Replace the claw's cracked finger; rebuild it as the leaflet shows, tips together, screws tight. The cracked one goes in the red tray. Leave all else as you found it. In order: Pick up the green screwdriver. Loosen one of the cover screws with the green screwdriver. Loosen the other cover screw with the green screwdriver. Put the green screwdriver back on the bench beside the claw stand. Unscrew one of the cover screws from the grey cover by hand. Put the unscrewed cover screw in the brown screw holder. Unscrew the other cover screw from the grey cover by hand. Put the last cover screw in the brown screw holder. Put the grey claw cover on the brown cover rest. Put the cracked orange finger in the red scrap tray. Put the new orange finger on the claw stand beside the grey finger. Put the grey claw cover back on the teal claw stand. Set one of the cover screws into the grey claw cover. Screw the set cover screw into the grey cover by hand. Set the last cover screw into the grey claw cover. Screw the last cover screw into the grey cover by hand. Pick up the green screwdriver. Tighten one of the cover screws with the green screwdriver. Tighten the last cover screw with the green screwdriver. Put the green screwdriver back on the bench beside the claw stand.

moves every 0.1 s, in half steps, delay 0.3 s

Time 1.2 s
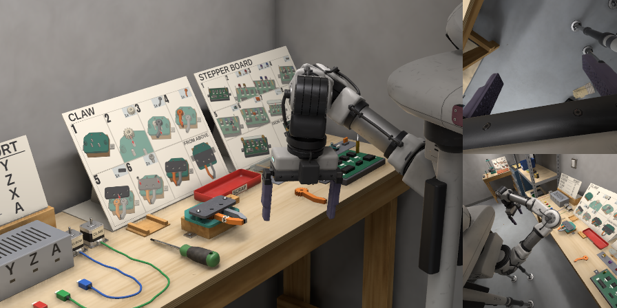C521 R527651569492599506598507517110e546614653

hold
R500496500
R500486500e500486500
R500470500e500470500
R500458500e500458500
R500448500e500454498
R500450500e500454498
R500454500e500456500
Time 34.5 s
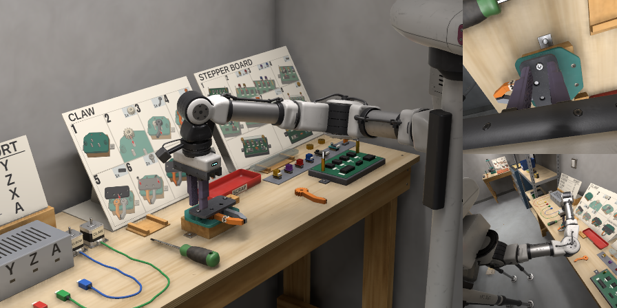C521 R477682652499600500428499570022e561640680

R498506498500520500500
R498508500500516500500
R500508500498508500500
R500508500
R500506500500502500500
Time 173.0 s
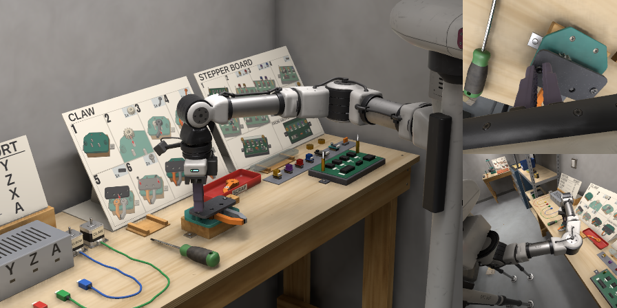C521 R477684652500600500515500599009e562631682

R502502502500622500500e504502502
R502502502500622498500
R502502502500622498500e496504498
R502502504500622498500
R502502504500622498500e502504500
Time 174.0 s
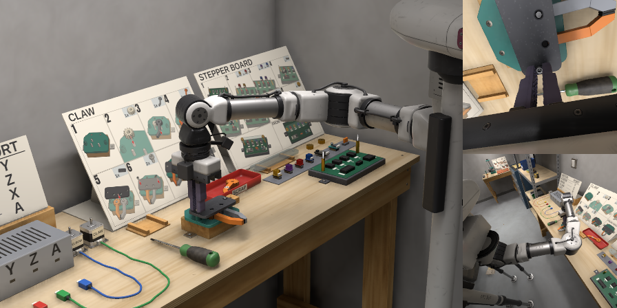C521 R476684651500600500576500435009e562634681

R506502502500622498500e502508500
R506502502500622498500
R506502502498622498500e502508500
R506502500498620498500
R506502500500620498500e500512498
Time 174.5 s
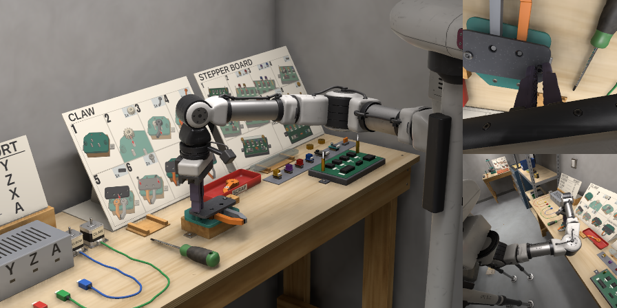C521 R476684652499600500463500407009e562636681

R506502500500622498500e498510498
R504502500500622498500
R504502500500622498500e500510498
R504502500498622498500
R504504500500614500510
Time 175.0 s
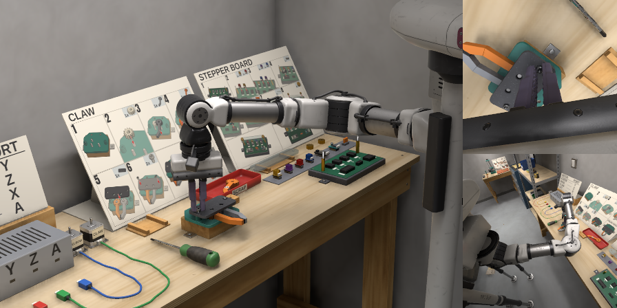C521 R476684652499600500400499493009e562638680

R504502500500572500508
R502502500500526498500e500498500
hold
R500500500
hold
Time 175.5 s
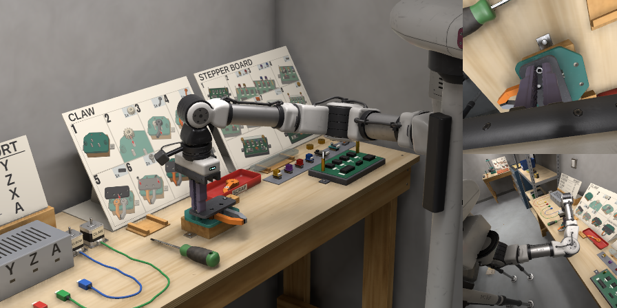C521 R477684652499600500436499577009e561642680

hold
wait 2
R500500500500450500500
R500500498500400500500e500490502
R500500498500382500500
R498500500500380500500e504484504
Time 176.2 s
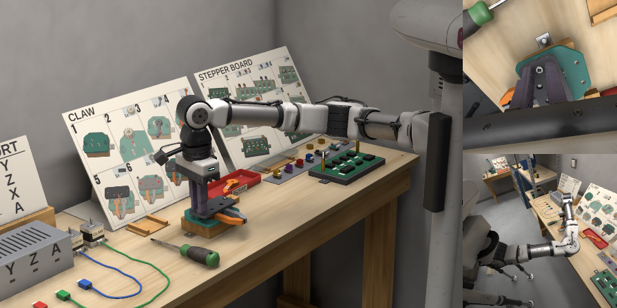C521 R477684652501600500440500580017e561641680

R498500500498378500500
R500500500498378500500e504486504
R500500500500380500500
R500498502500380500500
R500500500500380500500e502490502
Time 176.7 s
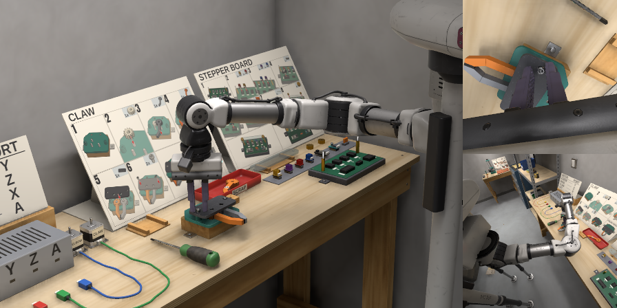C521 R477685652500600500401501489017e561638680

R500500500500380500500
R500500500500378500500e502488502
R500500500500378500500
R500500500500380500500e502488502
R500500500500380500500
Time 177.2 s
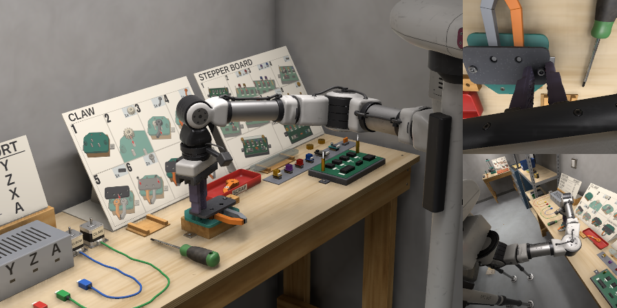C521 R477685652500600500456500410017e562636681

R500500500500380500500
R500500500500378500500e504494502
R500500500500378500500
R500500500500380500500e504492502
R500500500500380500500
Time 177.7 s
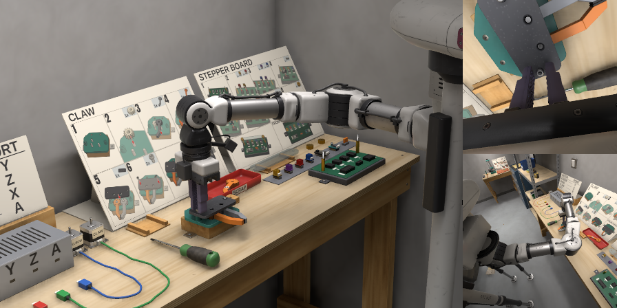C521 R477684652500600500570500429017e562634681

R500500500500380500500e504490502
R500500500500378500500
R500500500500378500500
R500500500500380500500e500496500
R500500500500380500500
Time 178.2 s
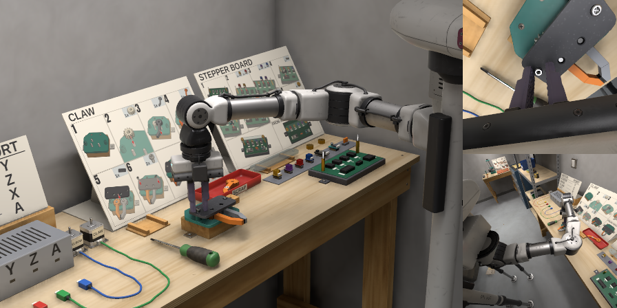C521 R477685652500600500595500532017e562632681

R500500500500380500500e504492502
R500500500500388500483
R500500500500428500500
hold
R500500500
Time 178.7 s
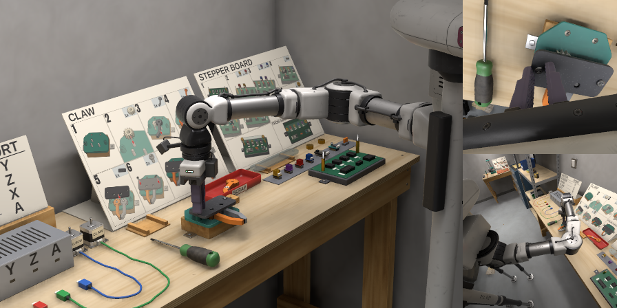C521 R477685652500600500512500599017e562631681

hold
hold
hold
hold
hold
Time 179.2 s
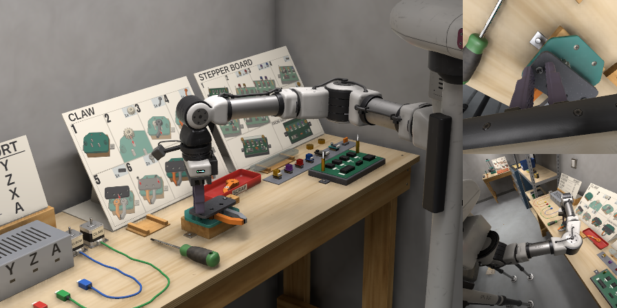C521 R477685652500600500480500598015e562631681

hold
R500500500500548500500e500498500
R500500500500598500500
R500500500500620500500e500502500
R500500502500622502500
R500500502500620500500e500502500
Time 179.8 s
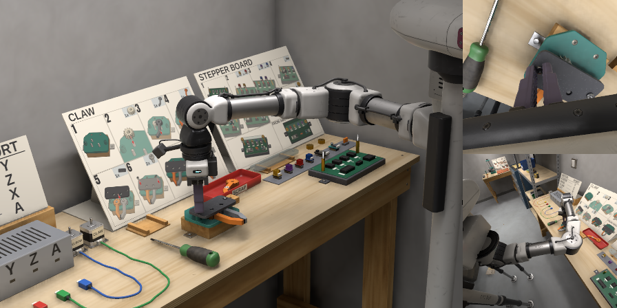C521 R477685652501600500504500600010e562631681

R500500502500620500500
R500500504500622500500e500504500
R502500504500622500500
R502500504500622498500e500502500
R504500504500622498500
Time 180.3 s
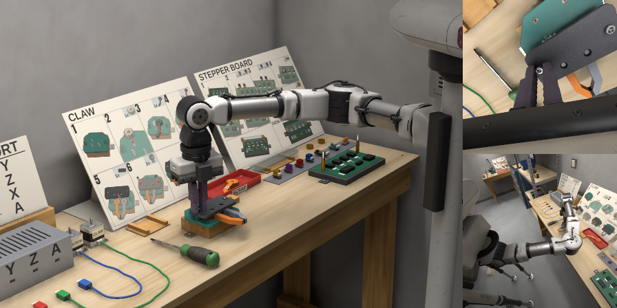C521 R477685651500600500592500540010e562632681

R504500504500620498500e500502500
R504500504500620498500
R506500504500622498500e500504500
R506500504500622496500
R506500502500620496500e498506498
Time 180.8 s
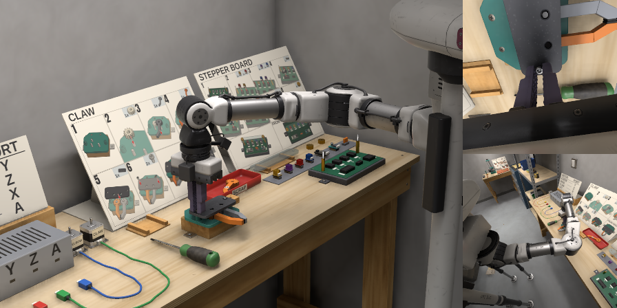C521 R476685651499600499576500434010e562633681

R508500503500620498500
R508500503498622498500e500506500
R508500501498622498500e500504500
R508500501498620496500e498508498
R506500498498620496500e500512498
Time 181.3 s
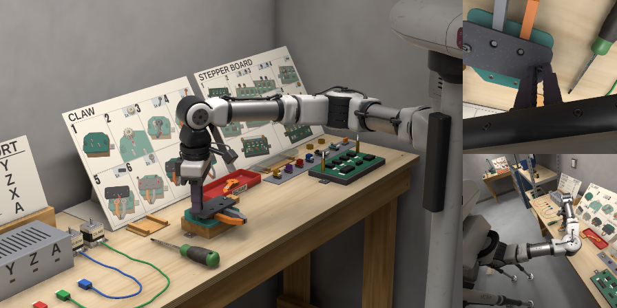C521 R476685652498600500473500404010e562636681

R506500498498620498500
R506500498500620498500e500512498
R504500498498620498500
R504500498498622498500e500510498
R504500498498622498500
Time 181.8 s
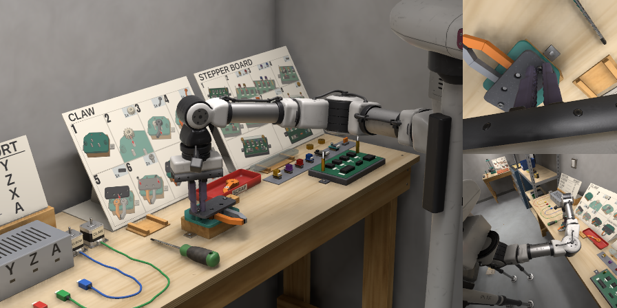C521 R476685652499600500402499482010e562638681

R502500498500612498510
R502500498500570498507e498506498
R500500500500526500500
hold
R500500500
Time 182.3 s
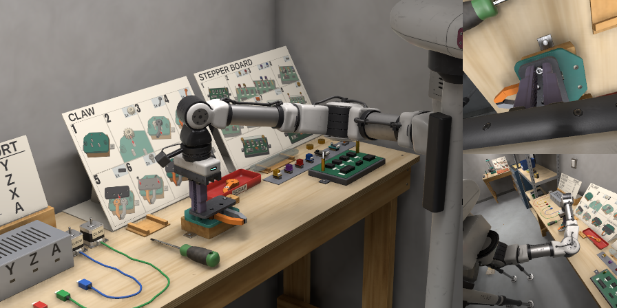C521 R477685652500600500436500577010e561642680

hold
hold
hold
R500500498500450500500
R500500500500400500500e500488502
R500500500500380500500
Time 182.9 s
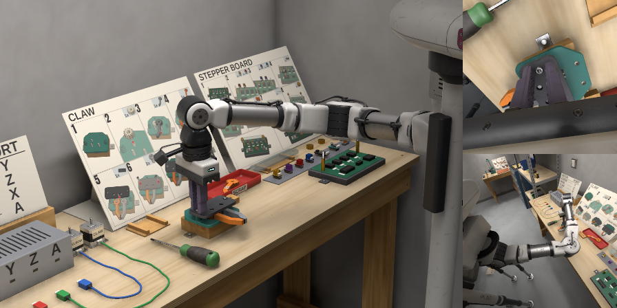C521 R477685652500600500440500580017e561641680

R500500500500380500500e504486504
R500500500500380500500
R500500500500380500500e504484504
R500500500500378500500
R500500500500378500500
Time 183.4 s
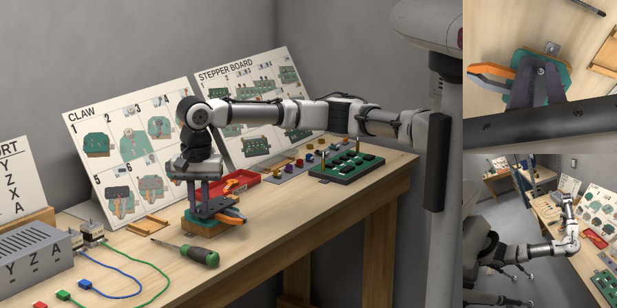C521 R477685652500600500400500501017e562639680

R500500500500380500500e502490502
R500500500500380500500
R500498500500378500500e502488502
R500500500500378500500
R500500502500380500500e504492502
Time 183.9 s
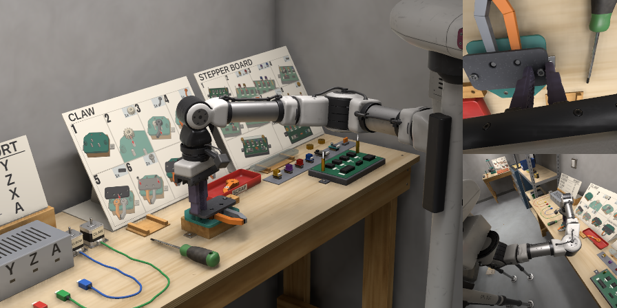C521 R477685652500600500446500416017e562636681

R500502500500380500500
R500500500500380500500e504492502
R500500498500380500500
R500498500500378502500e502492502
R500500500500378502500
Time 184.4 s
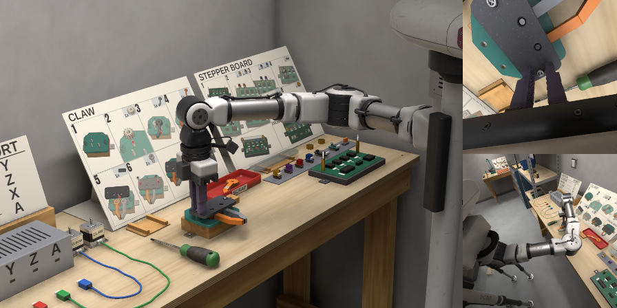C521 R477685652500600500562500421017e562634681

R500500502500380500500e498490500
R500500500502380500500
R500500500500380500500e500494500
R500500500500378500500
R500500500500378502500e502490502
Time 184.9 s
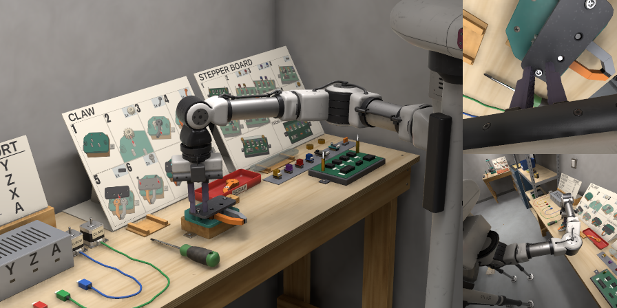C521 R477685652500600500599500510017e562632681

R500500498500380502500
R500498500500380500500
R500500500500388500483e500496500
R500500500500428500500
hold
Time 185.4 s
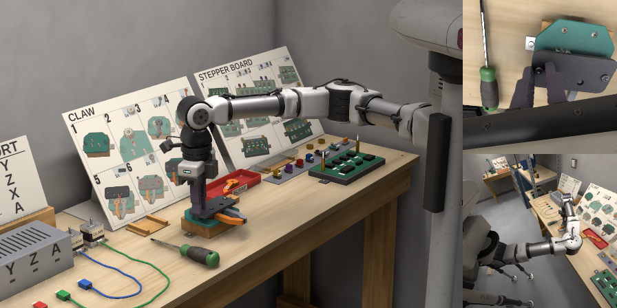C521 R477685652500600500523500597017e562631682

hold
hold
hold
hold
hold
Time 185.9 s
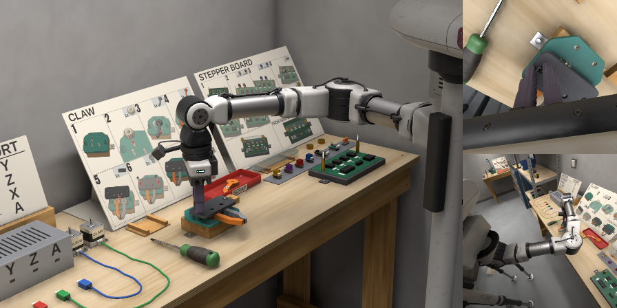C521 R477685652500600500480500598010e562630682

R500500500500550500500
R500502500500600500500e500504500
R500502500500618500500
R500502502500620500500e500502500
R500502502500620500500
R500502502500622500500e500504500
R500502504500622500500
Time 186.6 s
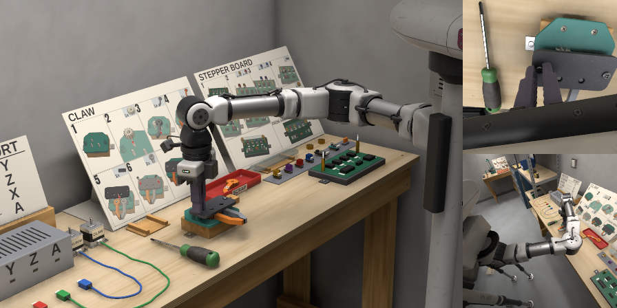C521 R477685651500600500537500593010e562631681

R502502504500622498500e502506500
R502502504500622498500
R502502504500620498500e500500500
R504502504500620498500
R504502504500622498500
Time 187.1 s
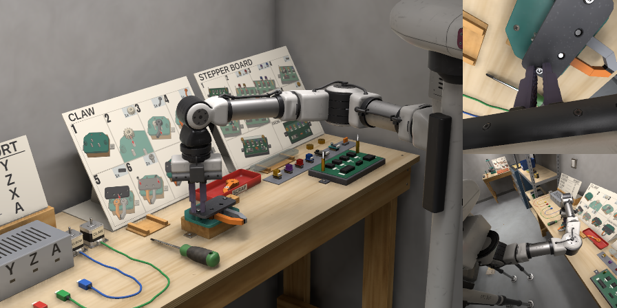C521 R476685651499600500600501507010e562633681

R506502504500622498500e500504500
R506502504500622498500
R506502502498620498500
R506502502498620498500e502508500
R506502502498622496500
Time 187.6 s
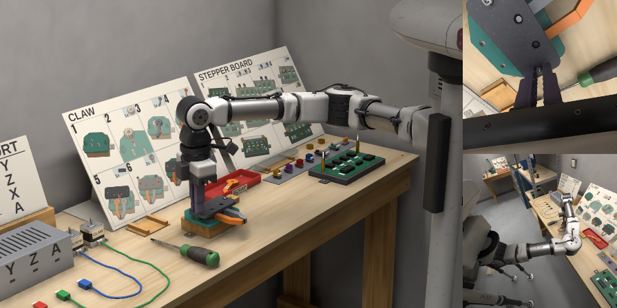C521 R476685651499600500539501408010e562634681

R506502500498622496500
R506502500498620498500e502508500
R506502500498620498500
R506502500498620498500
R506502498498622498500e498512498
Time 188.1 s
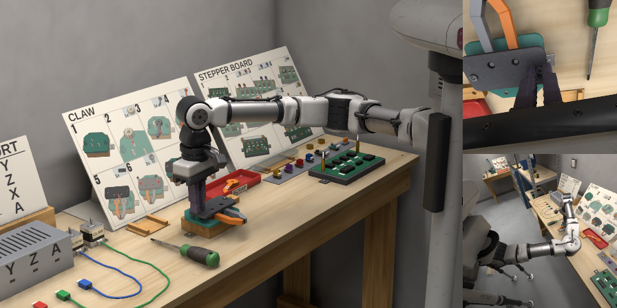C521 R476685652499600500434500425010e562637681

R504502498500622498500
R504502498498620498500e498508498
R504502498498620498500
R502502500498612498510
R502502500500570498508
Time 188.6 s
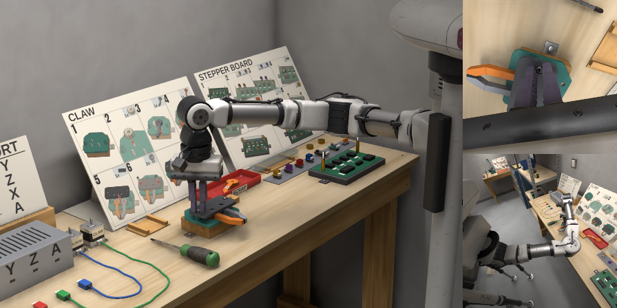C521 R477685652499600500404499527010e562639680

R502502500500526500500
hold
hold
hold
hold
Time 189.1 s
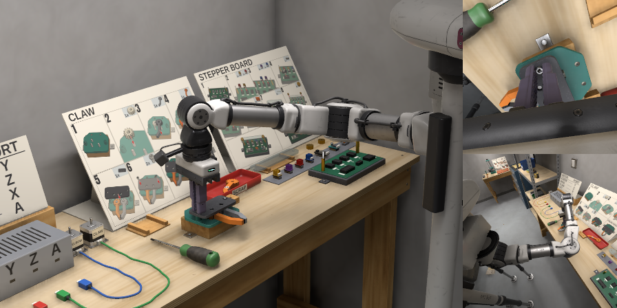C521 R477685652500600500440500580017e562642680

hold
R498500500500450500500e500488502
R498500500500400500500
R500500500500382500500e502484504
R500500500500380500500
R500500500502380500500e500486502
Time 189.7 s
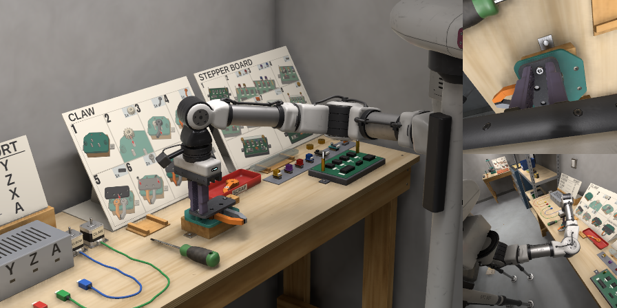C521 R477685652500600500422500563018e562642680

R500500498500378500500
R500500500500378500500e500488502
R500500500500380500500
R500500500500380500500e500486502
R500500500500380500500
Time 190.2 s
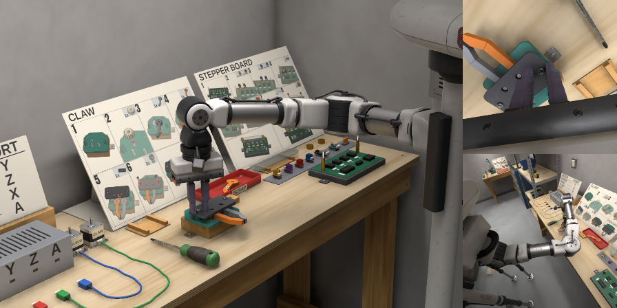C521 R477685652500600500410500457018e562638680

R500500502500380500500e502488502
R500500500500378500500
R500500500500378500500e502488502
R500500500500380500500
R500500500500380500500
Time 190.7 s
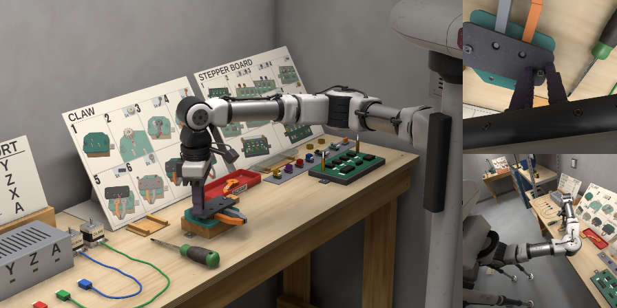C521 R477685652500600500499500400018e562635681

R500500500500378500500e500496500
R500500500500378502500
R500500500500380502500e502492502
R500500500500380500500
R500500500502380500500e498490500
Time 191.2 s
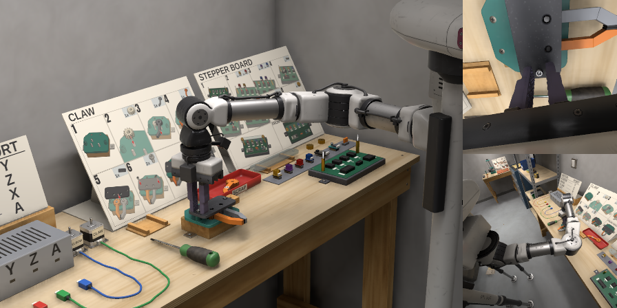C521 R477685652500600500590500456018e562634681

R500500500500378500500
R500500500500378500500e498490500
R500500500500380500500
R500500500500380502500
R500500500500380500500e500496500
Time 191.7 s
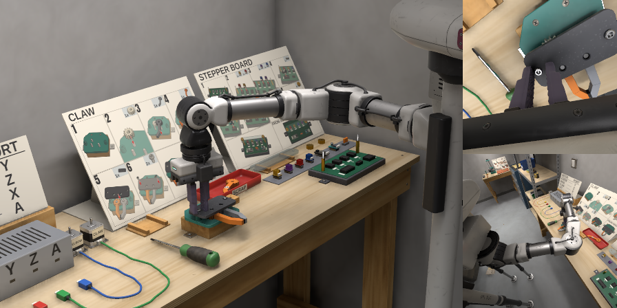C521 R477685652500600500579500562018e562632681

R500500500500388500482
R500500500500428500500
hold
R500500500500496500500
hold
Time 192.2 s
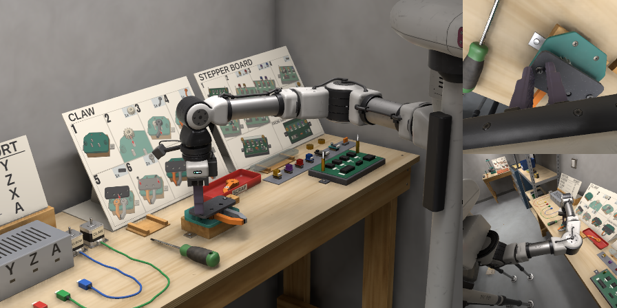C521 R477685652500600500485500599015e562631681

hold
R500500500500550500500e500498500
R500500500500600500500
R500500500500620500500e500502500
R500500502500620500500
R500500502500620500500e504498502
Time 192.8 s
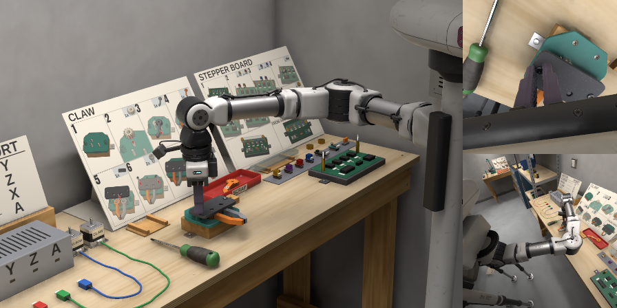C521 R477685652500600500505500600010e562631681

R500500502500622500500
R500500504500622500500
R502500504500622500500e500504500
R502500504500622500500
R504500504500622500500e504504502
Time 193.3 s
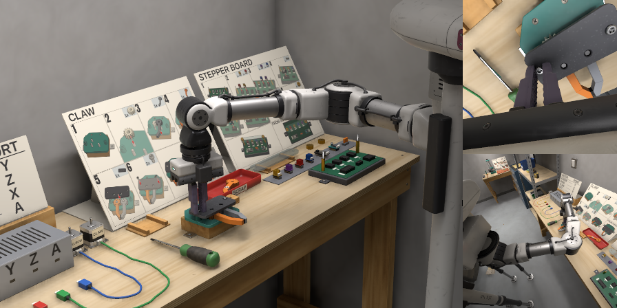C521 R477685651500600500592500539010e562632681

R504500504500622498500
R504502504500620498500e500502500
R506502504500620498500
R506502504500622498500
R506502502498622498500e500506500
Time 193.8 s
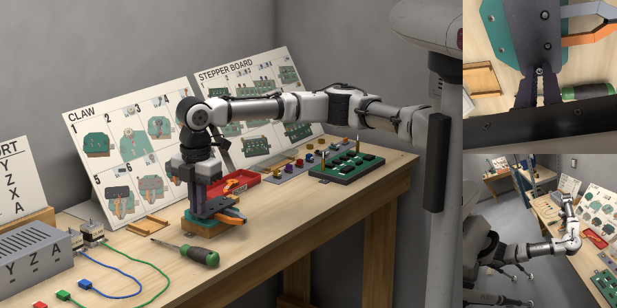C521 R476685651499600500575500434010e562633681

R506502502498622498500
R506502502498620498500
R506502500498620498500e498512498
R506502500498622498500
R506502500498622498500e502508500
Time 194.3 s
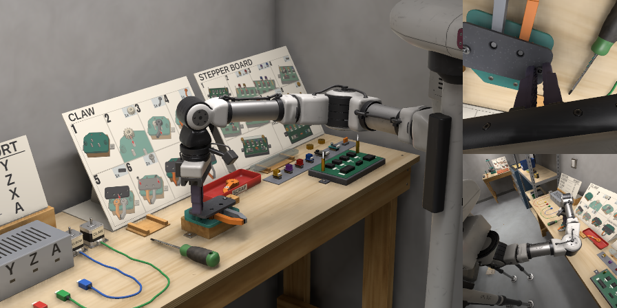C521 R476685652499600500473500404010e562635681

R506502500498620498500
R504502500498620498500
R504502498498622498500e500512498
R504502498500622498500
R504502498500620498500e500510498
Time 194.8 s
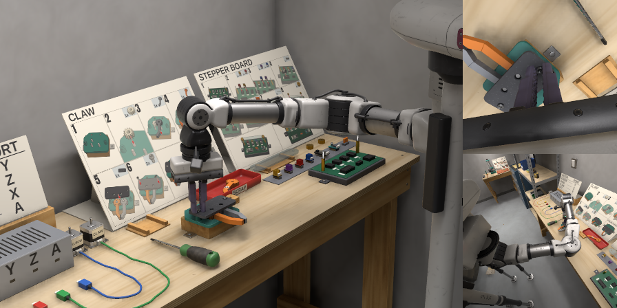C521 R476685652499600500402499483010e562638681

R502502500498612498510
R502502500498570498508
R502502500500526500500
hold
hold
